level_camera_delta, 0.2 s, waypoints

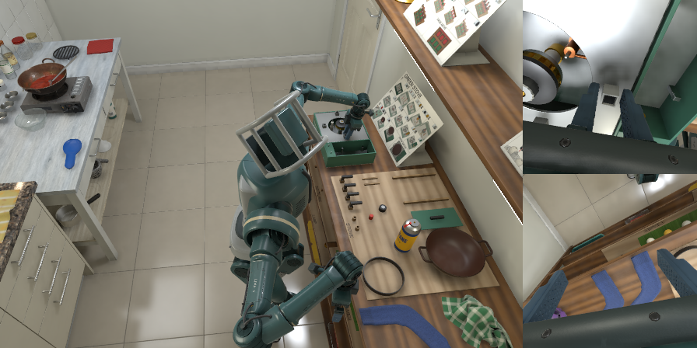R 209 1093 459, 0 100 0, 16 0 99, 110. L 407 1290 1386, -21 98 -3, 11 0 -99, 27. Base. Camera 1390, -1 75 66, 100 1 0

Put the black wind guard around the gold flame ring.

R500500500 L500500500500500500500 B500500500
